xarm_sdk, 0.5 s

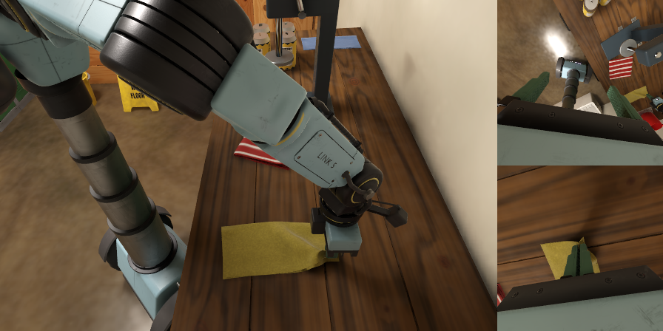R 206 -642 933, -1 0 -100, -69 -72 1, 3. L 421 -1 1375, 0 0 -100, 0 -100 0, 110. Camera -87 -791 1484, 43 55 -71, 74 -67 -7
right.set_servo_cartesian([205.6, -642.0, 933.4, 179.6, 0.3, -43.8])
right.set_gripper_position(23)
left.set_servo_cartesian([421.5, -0.8, 1374.7, 180.0, 0.0, 0.0])
left.set_gripper_position(850)

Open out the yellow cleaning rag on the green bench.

right.set_servo_cartesian([201.6, -647.7, 916.9, 179.7, 0.2, -43.9])
right.set_gripper_position(123)
